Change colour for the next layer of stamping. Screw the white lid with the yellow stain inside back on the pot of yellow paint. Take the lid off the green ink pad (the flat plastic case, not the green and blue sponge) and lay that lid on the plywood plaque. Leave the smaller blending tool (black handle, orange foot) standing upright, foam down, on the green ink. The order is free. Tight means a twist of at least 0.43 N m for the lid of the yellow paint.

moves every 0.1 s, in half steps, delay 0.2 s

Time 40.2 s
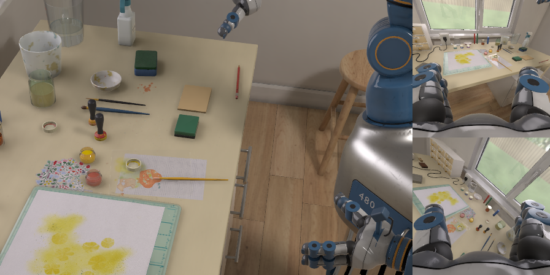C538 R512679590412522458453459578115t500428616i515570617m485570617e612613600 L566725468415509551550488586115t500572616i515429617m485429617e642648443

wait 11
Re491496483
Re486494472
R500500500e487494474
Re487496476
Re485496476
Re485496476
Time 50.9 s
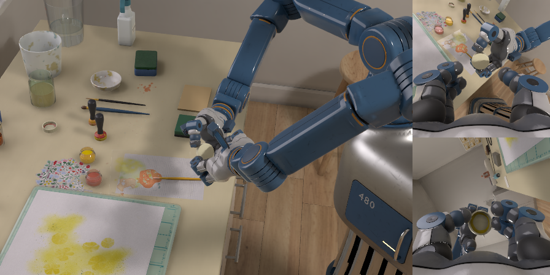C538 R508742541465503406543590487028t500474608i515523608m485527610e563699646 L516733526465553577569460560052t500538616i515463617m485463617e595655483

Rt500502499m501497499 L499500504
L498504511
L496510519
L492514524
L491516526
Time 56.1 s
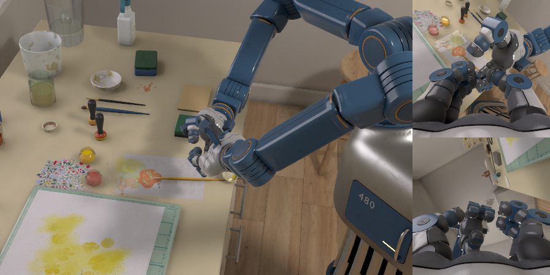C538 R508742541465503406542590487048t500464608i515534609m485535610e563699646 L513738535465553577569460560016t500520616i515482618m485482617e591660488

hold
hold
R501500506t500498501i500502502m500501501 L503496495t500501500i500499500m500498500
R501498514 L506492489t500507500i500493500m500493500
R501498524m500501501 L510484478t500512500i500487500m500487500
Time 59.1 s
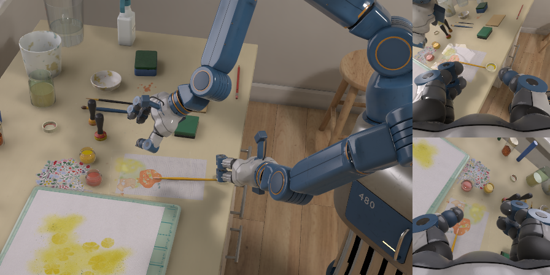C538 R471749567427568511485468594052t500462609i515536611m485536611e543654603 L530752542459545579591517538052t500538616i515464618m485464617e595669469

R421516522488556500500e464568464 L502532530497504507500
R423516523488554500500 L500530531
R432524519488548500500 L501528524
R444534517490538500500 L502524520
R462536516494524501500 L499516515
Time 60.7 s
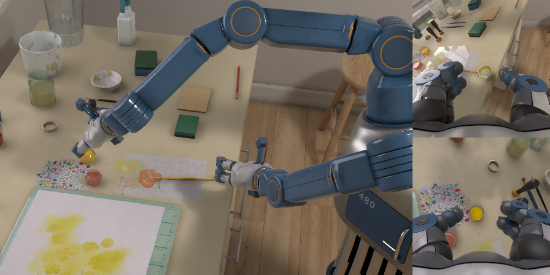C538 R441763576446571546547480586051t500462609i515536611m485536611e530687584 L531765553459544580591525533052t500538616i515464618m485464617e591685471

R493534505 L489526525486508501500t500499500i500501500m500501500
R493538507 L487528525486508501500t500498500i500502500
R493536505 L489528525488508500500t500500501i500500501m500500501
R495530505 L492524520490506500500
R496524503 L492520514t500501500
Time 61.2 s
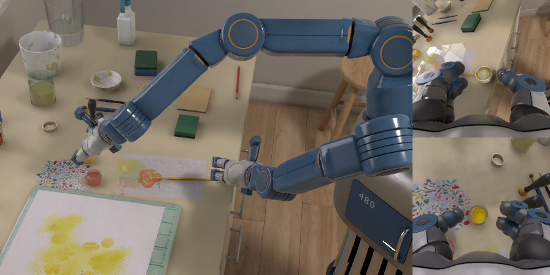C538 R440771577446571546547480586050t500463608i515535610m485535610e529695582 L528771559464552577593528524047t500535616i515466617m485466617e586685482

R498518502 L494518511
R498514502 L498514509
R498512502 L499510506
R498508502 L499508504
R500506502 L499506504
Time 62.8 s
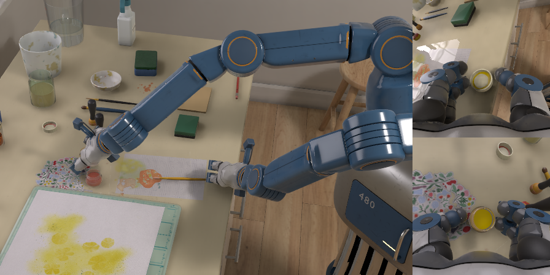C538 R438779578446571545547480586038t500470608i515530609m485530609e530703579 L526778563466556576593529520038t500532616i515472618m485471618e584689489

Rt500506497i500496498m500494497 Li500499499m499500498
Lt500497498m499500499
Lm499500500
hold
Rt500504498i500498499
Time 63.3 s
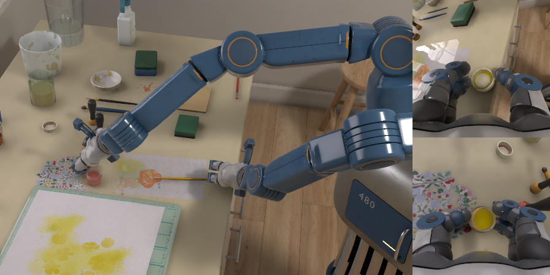C538 R438779579446571546547480586028t500474608i515524609m485527610e530703579 L526778563466556576593529520035t500531616i515475617m486473617e584689490

hold
hold
R500498500
R500494502 L498498500502500502500
R504490501 L498498500505500503500
R510488500 L498498500507500503500
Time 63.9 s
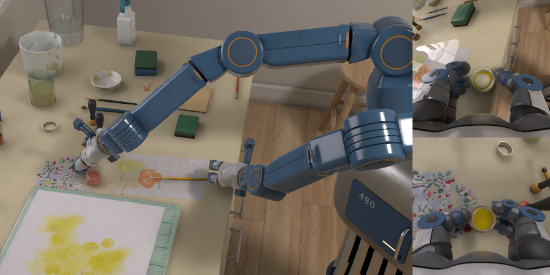C538 R438779579446571546547480586028t500474608i516523609m485527610e530703579 L526778563466556576593529520035t500531616i515475617m485473617e584689490

R522488498 L498498500509500502500
R533490500 L498498500509500504500
R544494506500498500500 L498496500507500503500
R552498514 L498496502504500501500e498504500
R556498526500496500500t500505498 Le498500502
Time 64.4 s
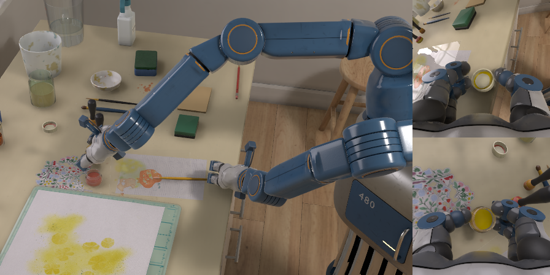C538 R443777578446571546547480586028t500474608i516523608m484527610e529696583 L526778563465550579593530521035t500531615i515475617m485473617e584693487

R557498532500492500500i499498499 Lt500496500i500501500m500501500
R555500540500490498500t500505497m501493497e514458552 L500500500t500497499i500502499m500502499
R549498543500488498500t500505497i499497499e517464554 Lt500498500i500501500
R545500552500486500500 Li500501500m500503499
R538498558500486500500 L500498500
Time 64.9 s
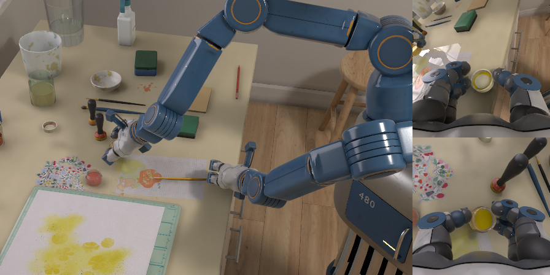C538 R458776586443571542541480589027t500475608i516523608m484527610e531683595 L526778563465549580593530522032t500528615i515475616m485473617e584693487

R534502559500486500500t500504498i500499500
R529502553500484500500 Lm501502500
R523506542500488500500m503493497
R516508531500492500500i499500500 Li500501500
R507510517 Lm501503499
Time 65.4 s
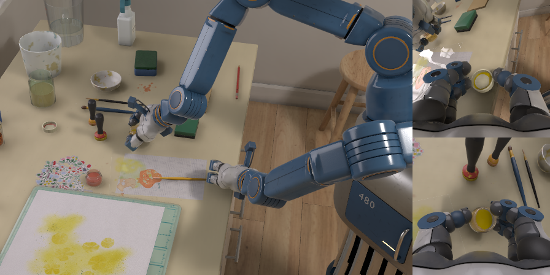C538 R468777600438571534529480594026t500475607i516521608m483527610e537675608 L526778563465549580593530522032t500528615i515476616m484473617e584693487

R502510508500498500500
R500506502 Lt500498499
R502504502t500505498
Lm500503499
Lt500498500
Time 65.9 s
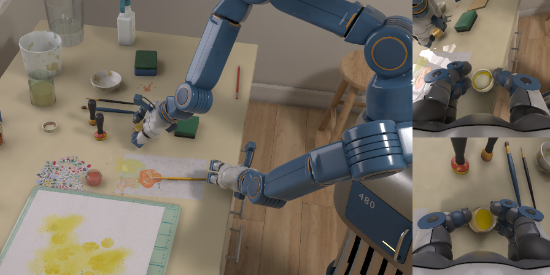C538 R470779605437571531525480595026t500475607i516521608m483527610e538676612 L526778563465549580593530522031t500528615i515477616m485473617e584693487

hold
hold
R500500500 Lm501503499
hold
hold
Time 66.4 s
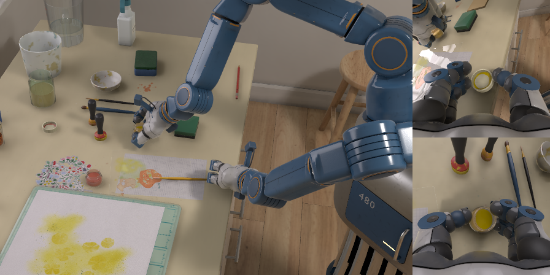C538 R470779605437571532525480595026t500475607i516521607m483527610e538676612 L526778563465549580593530522031t500528615i515477616m484473617e584693487

hold
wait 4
Rt500503498m502494497 L500496500
Rt500501499i499500500m501498499 L500488500
Rt500499500i500501500m500501500 L498476500
Rt500499500i500502500m500501500 L494464501
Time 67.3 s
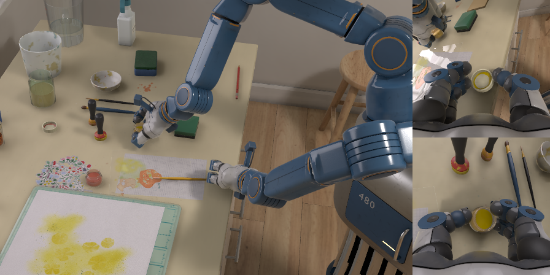C538 R470779605437571532525480595026t500475607i516521608m483527610e538676612 L526777563465549580593530522031t500528616i515477616m485473617e584693487

R502498500t500498500i500503500m500502500 L487452498
R502492502t500497500i500504501m500502500 L483446497502500500500
R504480499t500493500i500508501m501506500 L476444494503498495500
R507466497t500488502i499513503m501511502 L472446491508496488500
R511454494500498498500t500489503i499513504m501509502 L473456487514494479500
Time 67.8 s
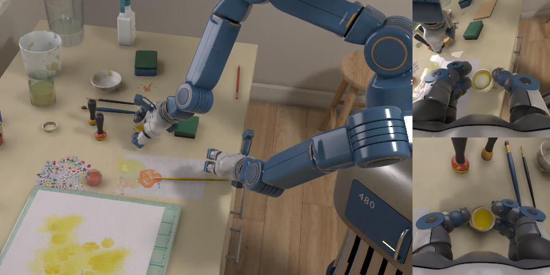C538 R470778605437571532525480595031t500473608i516523608m483529610e538675612 L523767563465548580593530522031t500528616i515477616m485473617e585685487

R515446491499494496500 L475468485519490470500t500497499i500501500m501504499
R520446488499484494500i499506502 L477478484523486461500
R528452486500472490500m501501500 L477486486528484456500t500496499i500502500
R534460487499460484500t500499500 L479490486530484453500m501505498
R538464484498452480500 L478490484530482453500t500495498i500502499m501506498
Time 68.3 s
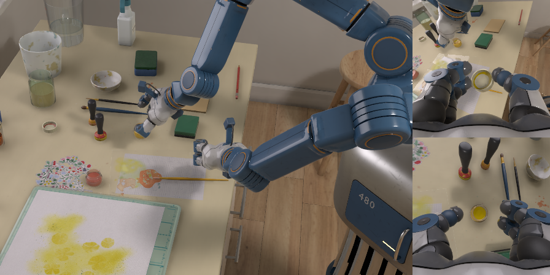C538 R474766603437572527519480596054t500461610i516537612m484538612e543662612 L516756559469544584595504532030t500528615i515477616m485473617e584679492

R540466484500448478500 L478490484530482453500i500502499m501507498
R541468482500446478500 L478488484530484453500t500494498i500502499
R541468480498444478500 L478488484529484451500
R542468477494446479500 L478490484529482451500i500502499m501508497
R543462469486452482500 L481494485530482453500m501509497
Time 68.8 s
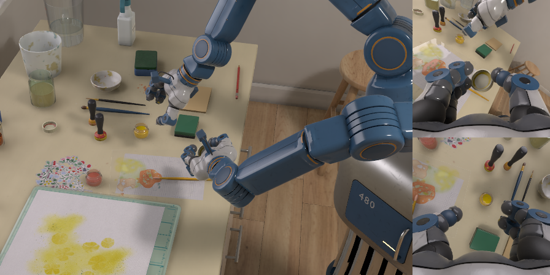C538 R484756598445583501472481594056t500460611i515538612m485539612e553646613 L510754555473532591579454540028t500526615i515479616m484473617e583687493

R543458459477458486500 L483498485530482453500m502509497
R545458448466468492500e535488534 L483498487530484453500
R545458438455476497500 L484498491530484453500
R544458432449482500500 L484502493530482453500
R540460431447484500500 L484502491530482453500
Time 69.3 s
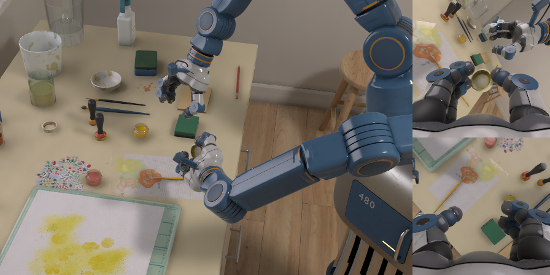C538 R496746589463586467434501575056t500460610i515538612m485539612e562637615 L505752551470519593543415531027t500526615i515481615m484473618e583696492

R528470433455488501500 L484502491530484453500
R515482440465492501500 L482502493530484453500e503518504
R505500452478494500500 L484502491529482451500e498510502
R497510466488498500500 L486502491528484454500
R493512477 L488504492524486459500
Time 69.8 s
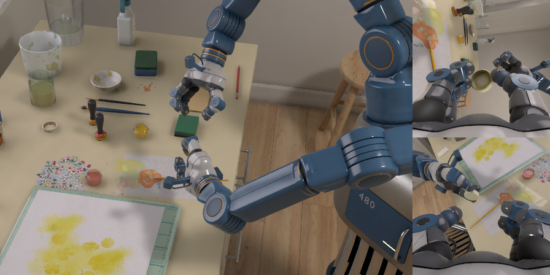C538 R505737571470565431425529560056t500460610i515538612m485539612e566641625 L500753549461508592498400508027t500526615i515481615m484473618e583703492

R495510485 L489502494522486465500
L493500495515490475500
L495500495509494484500t500496498
L498500498505498493500t500498499i500498501m503507498
R500500500 Lt500499500m503506498
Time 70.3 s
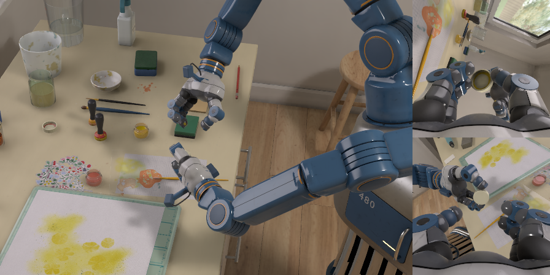C538 R504740565470561427425532557056t500460610i515538612m485539612e563646627 L497754547451504587463408484027t500526615i515481615m484473618e584703491

hold
hold
Li500499501
hold
hold
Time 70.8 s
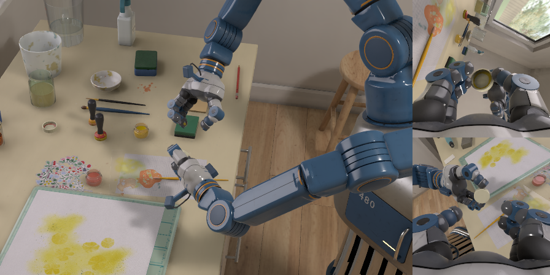C538 R504740565470561427425532557056t500460610i515538612m485539612e563647627 L497754546451504587460410481029t500528616i515480616m486473618e584704491

hold
hold
Lm500505499
Rt500496503i500504503m500503503
Rt500486507i500514506m500513506
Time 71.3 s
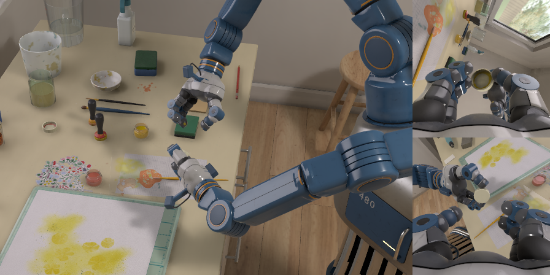C538 R504740565470561427425532557056t500460610i515538612m485539612e563647627 L497754546451504587461410481029t500528616i515479616m486473618e584704491

Rt500476507i500525506m500524506
Rt500473503i500528503m500527503
hold
Rt500490498
Rt500495498i500504499m500505499
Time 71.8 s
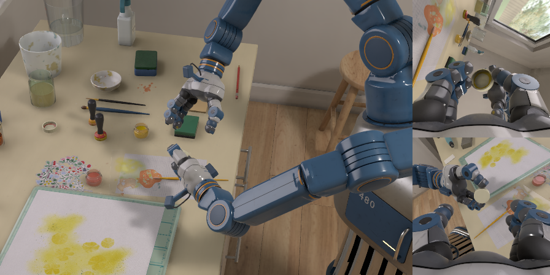C538 R504740565470561427425532557097t500440618i515559619m485559619e563647627 L497754546451504587461410481029t500528616i515479617m485473618e584704491

hold
hold
hold
hold
hold
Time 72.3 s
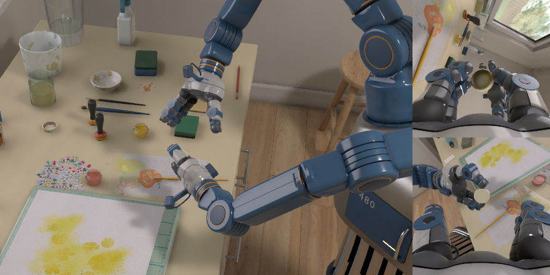C538 R504740565470561427425532557115t500428616i515570618m485571617e563647627 L497754546451504587461410481029t500528616i515479617m485473618e584704491

hold
hold
hold
hold
hold
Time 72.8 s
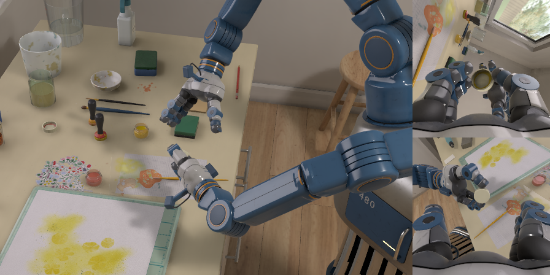C538 R504740565470561427425532557115t500428616i515570618m485571617e563647627 L497754546451504587461410481029t500528616i515479617m485473618e584704491

hold
hold
hold
hold
hold
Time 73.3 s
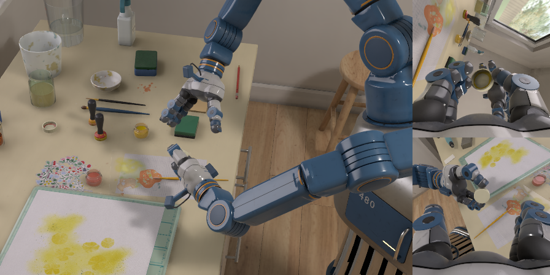C538 R504740565470561427425532557115t500428616i515570618m485571617e563647627 L497754546451504587461410481029t500528616i515479617m485473618e584704491

hold
hold
hold
hold
hold
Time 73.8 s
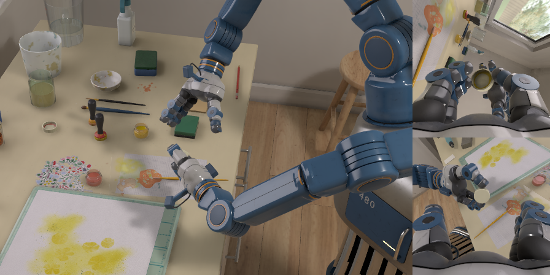C538 R504740565470561427425532557115t500428616i515570618m485571617e563647627 L497754546451504587461410481029t500528616i515479617m485473618e584704491

hold
hold
hold
hold
hold
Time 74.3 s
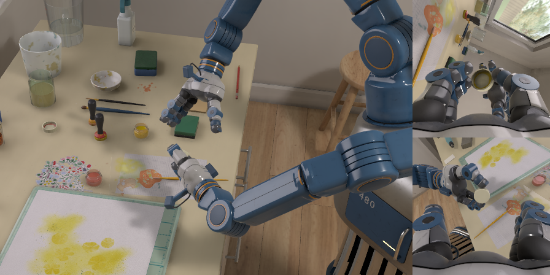C538 R504740565470561427425532557115t500428616i515570618m485571617e563647627 L497754546451504587461410481029t500528616i515479617m485473618e584704491

hold
hold
hold
hold
hold
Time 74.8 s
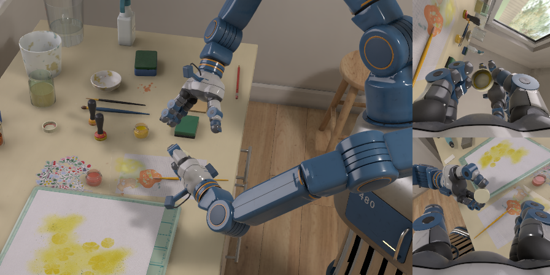C538 R504740565470561427425532557115t500428616i515570618m485571617e563647627 L497754546451504587461410481029t500528616i515479617m485473618e584704491

hold
hold
hold
hold
hold
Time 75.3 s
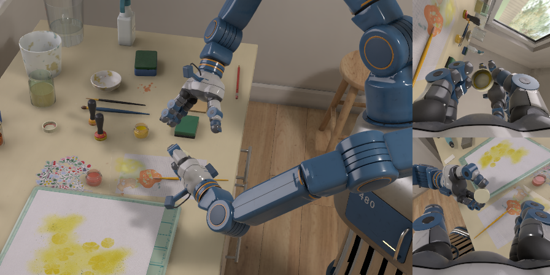C538 R504740565470561427425532557115t500428616i515570618m485571617e563647627 L497754546451504587461410481029t500528616i515479617m485473618e584704491

hold
hold
hold
hold
hold
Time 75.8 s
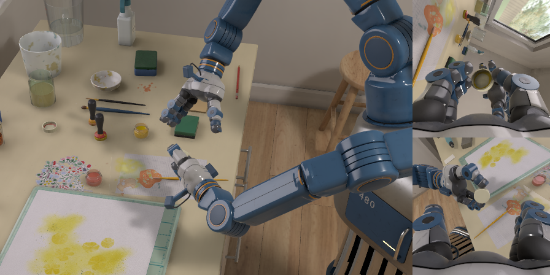C538 R504740565470561427425532557115t500428616i515570618m485571617e563647627 L497754546451504587461410481029t500528616i515479617m485473618e584704491

hold
hold
hold
hold
hold
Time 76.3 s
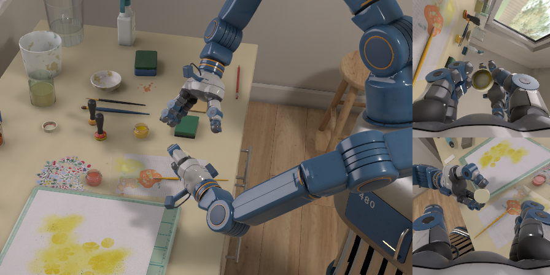C538 R504740565470561427425532557115t500428616i515570618m485571617e563647627 L497754546451504587461410481029t500528616i515479617m485473618e584704491

hold
Rt500502501i500497500m500497500
R502502498t500509500i500492500m500491500
R500504492500502502500t500512501i500489500m500489500 Lm500505498
R498506488502502502500t500511499i500490499m500490499
